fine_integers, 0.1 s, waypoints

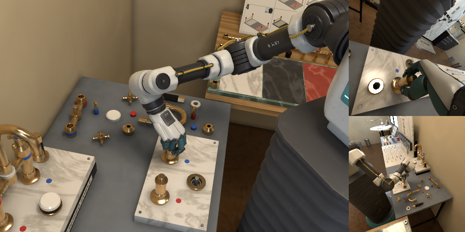R 289 -346 84, 0 1 -100, -37 93 1, 22, tips 16 27 124, 24 64 125, 6 64 125, -10 40 61, -21 40 55. Base. Camera 701 304 938, -39 -62 -69, -88 46 8
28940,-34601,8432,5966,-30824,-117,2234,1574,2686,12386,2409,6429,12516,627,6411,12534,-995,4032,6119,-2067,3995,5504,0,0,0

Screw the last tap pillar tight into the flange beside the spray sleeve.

28944,-34695,8397,5283,-30897,-25,746,1723,4457,11849,2211,5530,12182,600,5269,12045,-995,4132,5819,-2067,3995,5304,-16,-58,7
